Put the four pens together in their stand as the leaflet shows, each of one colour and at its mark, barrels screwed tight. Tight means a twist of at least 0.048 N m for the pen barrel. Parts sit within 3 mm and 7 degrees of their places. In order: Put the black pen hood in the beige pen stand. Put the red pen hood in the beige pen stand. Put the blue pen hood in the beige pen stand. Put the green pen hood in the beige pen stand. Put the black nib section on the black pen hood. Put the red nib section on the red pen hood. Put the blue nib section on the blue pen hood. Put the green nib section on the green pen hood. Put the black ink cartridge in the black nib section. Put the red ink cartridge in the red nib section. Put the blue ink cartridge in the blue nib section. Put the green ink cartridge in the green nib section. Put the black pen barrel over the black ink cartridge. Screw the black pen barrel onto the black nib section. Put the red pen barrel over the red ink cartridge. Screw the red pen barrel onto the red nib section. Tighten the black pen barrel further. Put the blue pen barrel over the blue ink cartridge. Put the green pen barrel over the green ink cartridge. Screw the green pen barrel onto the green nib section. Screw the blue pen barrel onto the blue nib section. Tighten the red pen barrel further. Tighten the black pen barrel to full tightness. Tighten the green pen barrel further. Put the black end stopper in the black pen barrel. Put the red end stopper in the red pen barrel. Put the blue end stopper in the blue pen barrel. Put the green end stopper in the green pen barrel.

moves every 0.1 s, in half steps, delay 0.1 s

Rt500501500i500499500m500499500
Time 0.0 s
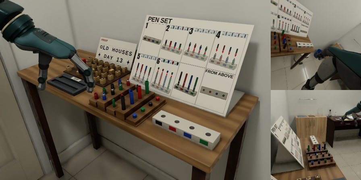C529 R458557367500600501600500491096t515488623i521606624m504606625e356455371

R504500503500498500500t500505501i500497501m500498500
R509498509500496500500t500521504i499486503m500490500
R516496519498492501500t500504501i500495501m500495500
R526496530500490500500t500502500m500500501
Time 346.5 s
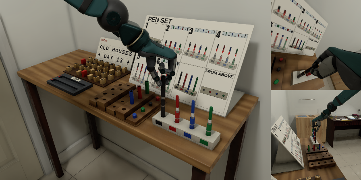C529 R517574399506600501599494516000t516536624i517558625m506545562e414474379

hold
hold
hold
R500502500
R499504498
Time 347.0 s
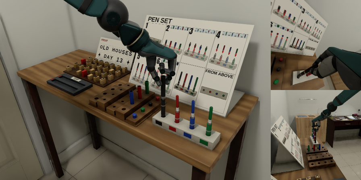C529 R517574399506600501599494516000t516536624i517558625m506545562e414474379

R499506498
R500506500
R500506500
R500504500
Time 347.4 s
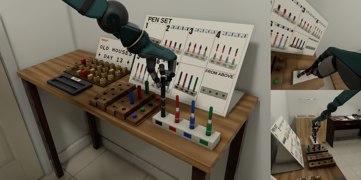C529 R517575399506600501599494515000t516536624i517558625m506545562e415474379

R500504500
R500506500
R500506500
R500506500
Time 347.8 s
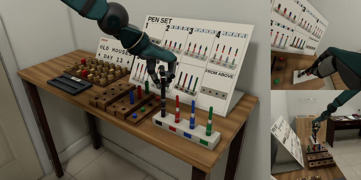C529 R517576399506600501599494515000t516536624i517558625m506545562e415474379

R500506500
R500506500
R500506500
R501506502
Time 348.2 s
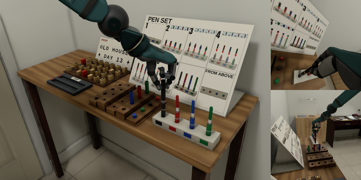C529 R517578399506600501599494515000t516536624i517558625m506545562e416475379

R500506500
R500506500
R500506500
R500506500
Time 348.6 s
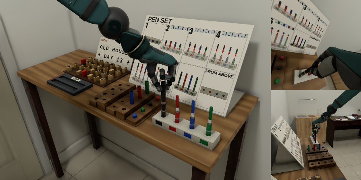C529 R517579399506600501599494516000t516536624i517558625m506545562e416476379

R500506500
R500506500
R500506500
R500506500
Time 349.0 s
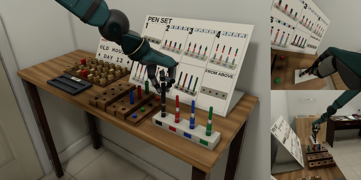C529 R517580399506600501599494516000t516536624i517558625m506545562e417476379

R498508501
R498508501
R500500500
hold
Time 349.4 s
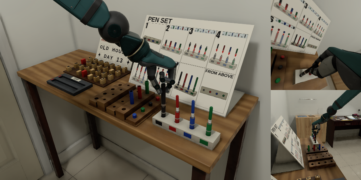C529 R517581399506600501599494516000t516536624i517558625m506545562e417476380

hold
hold
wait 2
Rt502519493i502481492
R499500498t502521492i502480491
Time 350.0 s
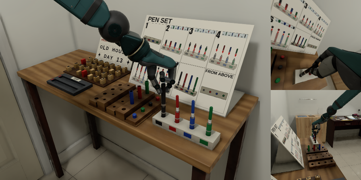C529 R517581399506600501599494516000t516536624i517558625m506545562e417476380

R497500499i503479491
R496500497
hold
R499502498
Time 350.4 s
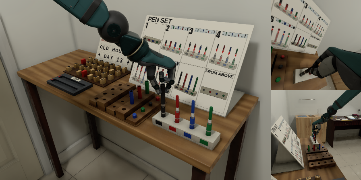C529 R516581399506600501599494515000t516536624i516558625m506545562e417476379

hold
R500504500
R500506500
hold
R500508500
R500510500
R500510500
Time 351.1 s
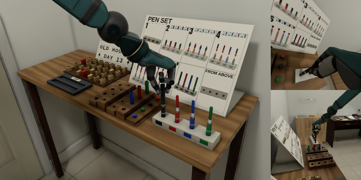C529 R517581399506600501599494515000t516536624i516558625m506545562e417476379

R500510500
R500512500
R500514500
R498514501
R498516501
Rt501521491
R499516498
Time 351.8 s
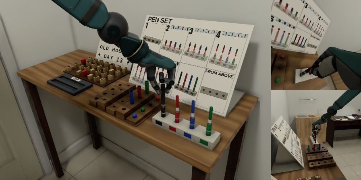C529 R517581399506600501599493515000t516536624i516558625m506545562e417476380

hold
hold
Rt503516494
hold
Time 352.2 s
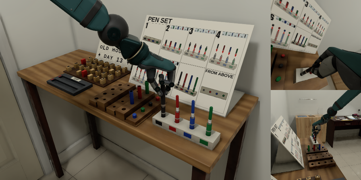C529 R517583399506600501599494515000t514540623i517555624m506545562e418477380

hold
hold
Rt503516494i503484493
R500504500t503513495i502487494
R500502500t502511496i501488495
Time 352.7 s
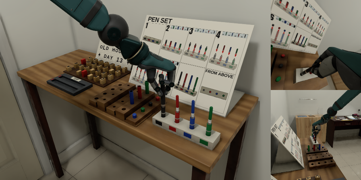C529 R517583399506600501599494515000t515540623i518555624m506545562e418477380

Rt502510497i501489496
Rt502509497i502490496
hold
R500502500i501491497
Rt502509497i501492497
Rt502508497
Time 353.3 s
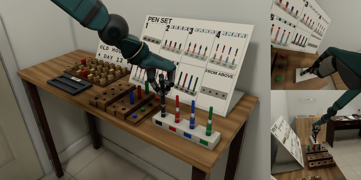C529 R517583399506600501599494515000t515539623i517555624m506545562e418477380

hold
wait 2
R500500500
hold
R500498500
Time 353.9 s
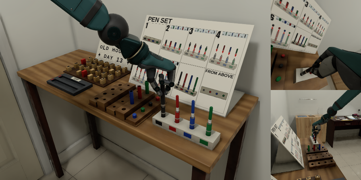C529 R516583399506600501599494515000t515539623i516555624m506545562e418477380

hold
R500498500
R500496500
hold
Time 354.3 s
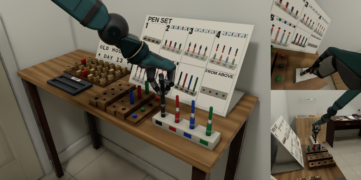C529 R516582399506600501599494515000t515539623i516555624m506545562e417476379

hold
R500498500
hold
R500498500
hold
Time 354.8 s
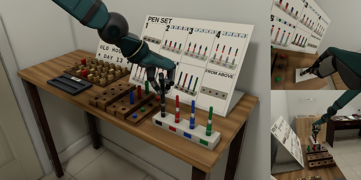C529 R516582399506600501599494515000t515539623i516555624m506545562e417476379

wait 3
R501500502
R502502504
R502504504
R503504501501500502500
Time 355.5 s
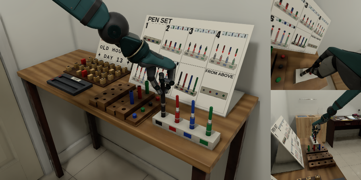C529 R517582399506600501599494516000t515539623i516555624m506545562e417476380

R504504500500500504500
R507502501498500505500
R507498501499500507500
R507498501499500507500
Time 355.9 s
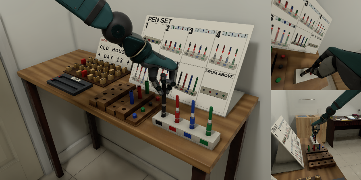C529 R518582399503600500599497516000t515539623i516555624m506545562e418477380

R507500501500500509500
R508502503498500510500
R510500502497500508500
R507500501499500507500
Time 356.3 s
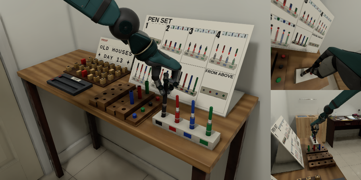C529 R519582400496600500599504516000t515539623i516555624m506545562e420479380

R506500499498500505500
R504500500500500504500
R504500500
hold
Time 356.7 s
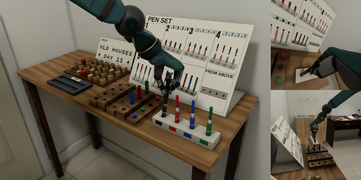C529 R520582400492600499599508515000t515539623i516555624m506545562e422481380

hold
hold
hold
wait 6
R501500502499500503500
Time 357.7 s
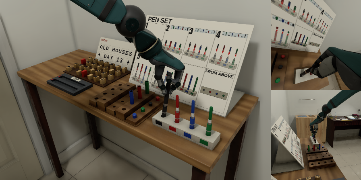C529 R520582400492600499599508515000t515539623i516555624m506545562e422481380

R503500501500500504500
R504500500500500504500
R504500500
hold
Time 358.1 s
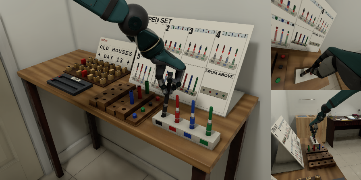C529 R521582400490599499598510515000t515539623i516555624m506545562e423482381

hold
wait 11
Rt501505498i501495498m500500501
Rt500496500i501504500m500500502
Rt499496500i501505500m500500503
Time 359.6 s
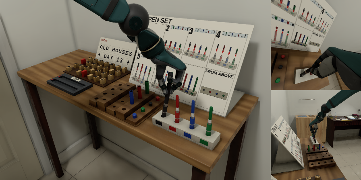C529 R521582400490599499598510515000t515538623i516555624m506545563e423482381

Rt496497500i504503500
Rt492501500i506499500m500500502
Rt491504500i507496500m500499502
Rt495506500i505495500
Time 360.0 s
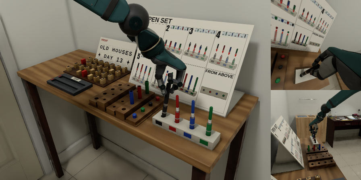C529 R521582400490599499598510515002t511535623i521558624m506545566e423482381

Rt501508499i500494499m500500502
Rt507510499i496491498
Rt510511498i495489497
Rt511508498i496492497
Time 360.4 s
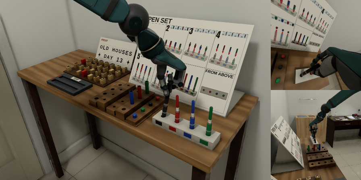C529 R521582400490599499598510515000t507540624i524554625m506545568e423482381

hold
Rt511510497
Ri498491496m500500501
Rt509513496i498490496
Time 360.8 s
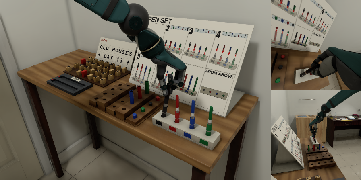C529 R521582400490599499598510515000t510537624i521555625m506545568e423482381

Rt509513495i499488495
Rt508514495
Ri500487495
hold
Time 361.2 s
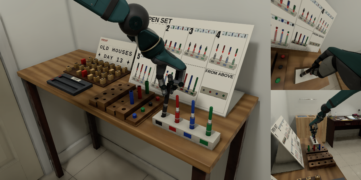C529 R521582400490599499598510515000t513536625i518556625m506545569e423482381

Rt504502499i499499499
Rt504499498i500502499
Ri500503499
Rt499500499i502502499
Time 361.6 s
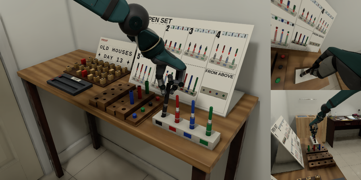C529 R521582400490599499598510515002t515534624i516558625m506545569e423482381

R500500500t493502500i505500500
Rt490505500i508497500
Rt491506500i507495500
Rt497507499i503494499
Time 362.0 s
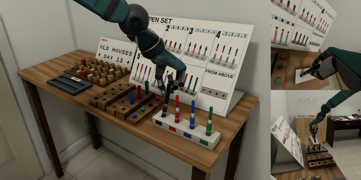C529 R521583400490599499598510515002t510535624i521559624m506545569e423482381

Rt505510498i498492498
Rt510512498i496489497
Rt512509499i496491498
hold
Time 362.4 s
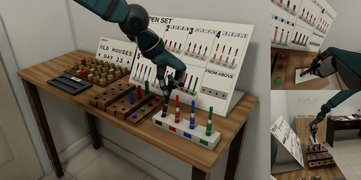C529 R521583400490599499598510515000t507539624i524554625m506545569e423482381

Rt510510497
Rt509512496i497490495
Ri497489495
Rt509514495
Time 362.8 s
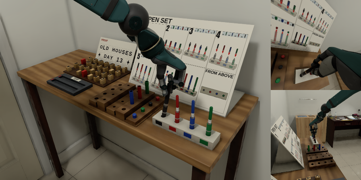C529 R521582400490599499598510515000t510537625i521556626m506545569e423482381

Ri498488495
Rt509515494i499487495
hold
Rt504516495
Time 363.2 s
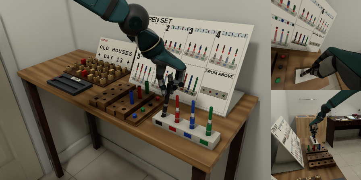C529 R521583400490599499598510515001t513535625i516557625m506545569e423482381

Rt503510497i502492497
Rt503503498i500499498
Rt504500499i500503499
Rt503500499
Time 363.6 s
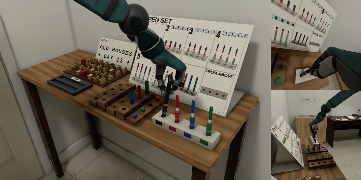C529 R521583400490599499598510515002t514534624i516558625m506545569e423482381

Rt501500499
Rt499501499
Ri501500500
Rt500500501i500500501
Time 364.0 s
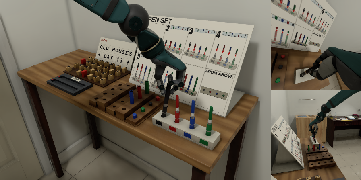C529 R521583400490599499598510515004t516533623i516560624m506545569e423482381

Rm500500502
Rt500501501i499500501
Rt500499500i499501500m500500502
Rm500500502
R498502501
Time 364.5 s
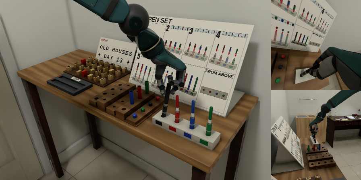C529 R521583400490599499598510515005t515533625i516560626m506545571e423482381

Ri500501500
Rm500499501
hold
R500502500m500499502
Rm500499502
R500504500m500499503
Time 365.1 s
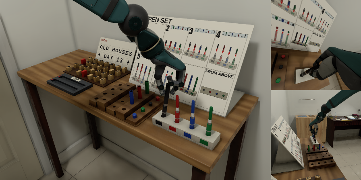C529 R521583400490599499598510515006t515531624i516561625m506543574e423482381

R500500500
hold
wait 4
Rt500502500i500498500m500501500
Rt500504500i500495500
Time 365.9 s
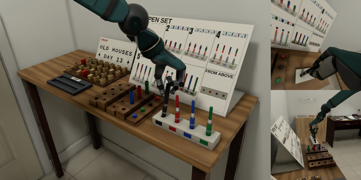C529 R521582400490599499598510515005t515532624i516561625m506543575e423482381

Rt500504500
Rt500499500i501495500
Rt500502499i500498499
R500502500t500507498i501494498m500500498
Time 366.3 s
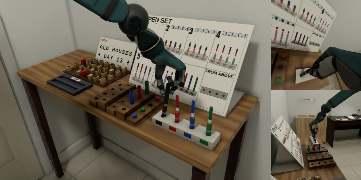C529 R521582400490599499598510515003t515532625i516557626m506544574e423482381

Rt501512497i502490496m500500497
R500502500t501513496i502489496m500500497
R500504500t500509497i501492497m500500497
Rt500505499i500495499m500500497
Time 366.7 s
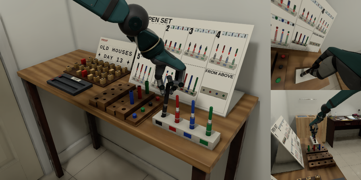C529 R521583400490599499598510515001t515534624i516557625m506544571e423482381

Rt500506498i501495498m500500497
Rt501507498i501493498m500500497
Rt501509498i502492497m500500497
Rt501510497i502491497m500500497
Rt501511497i502490496m500500497
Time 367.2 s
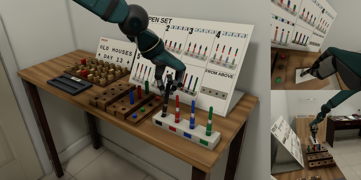C529 R521583400490599499598510515002t515534624i516557625m507544567e423482381

R500504500t501512496i501489496m500500497
Rm500501498
Rm500501498
hold
hold
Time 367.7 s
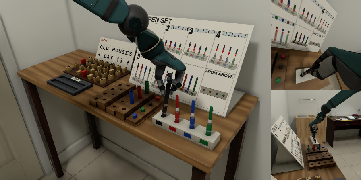C529 R521583400490599499598510515002t515534624i516557625m507545563e423482381

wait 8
R500504500
hold
hold
hold
hold
hold
hold
R500500500t501509497i501491497m500500501
Rt500498500i500502500m500500502
Rt500495500i501505500m500500503
Rt496497500i504504500
Rt492500500i507501500m500500502
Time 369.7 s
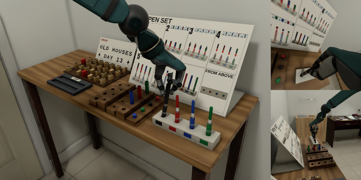C529 R521583400490599499598510515005t515532624i516558625m507545565e423482381

Rt489504500i509496500
Rt492506500i508495500m500499502
Rt498507499i502493499
Rt506510499i497490498
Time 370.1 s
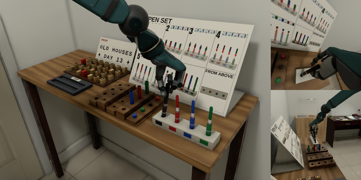C529 R521583400490599499598510515003t504533624i526557625m507545567e423482381

Rt510512498i494488496m500500501
Rt511508499i495492497
hold
Rt510508498
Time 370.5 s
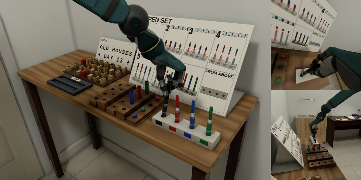C529 R521583400490599499598510515000t507537624i523553625m507544568e423482381

Rt510509497m500500501
Rt510510496i497491496
Rt511511496
hold
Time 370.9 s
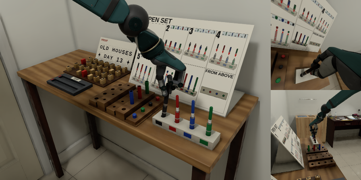C529 R521583400490599499598510515000t508536624i521554625m507544569e423482381

Rt510513496i499489496
hold
Rt504500500i497501500
Rt504497499i498504499
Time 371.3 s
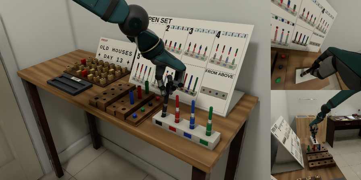C529 R521583400490599499598510515001t513534624i518556626m507544569e423482381

Rt502496499i498505499
Rt499498499i501504499
Rt494500500i506501500
Rt490503500i510497500
